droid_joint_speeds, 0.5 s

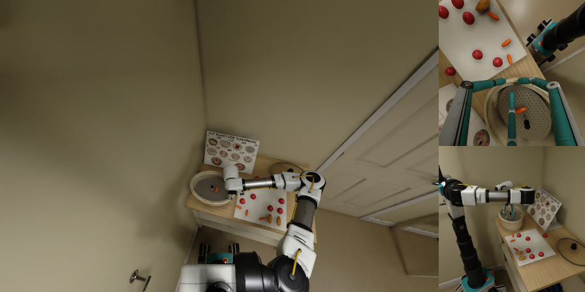R joints 85 38 -103 127 78 -85 -11, 429 -89 169, -2 -9 -100, -22 97 -8, 32, tips 0 -23 199, 19 11 200, -20 11 200. Torso joints 537. Base. Camera 51 -6 1194, 61 0 -79, 0 -100 0

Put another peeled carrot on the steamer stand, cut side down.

[-0.15, 0.49, -0.29, 0.27, -0.46, 0.27, -0.79, 0.82, 0.000, 0.000, 0.000, 0.000, 0.000, 0.000, 0.000, 0.000, 0.000, 0.003, 0.000, 0.000, 0.000]
